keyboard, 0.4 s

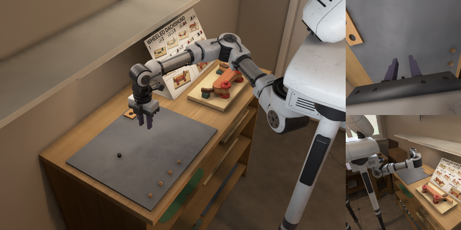R -118 865 987, 1 100 0, 84 -1 -55, 29. Base. Camera 956, -1 64 77, 100 1 0

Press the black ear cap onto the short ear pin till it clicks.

> a73 f8 s69
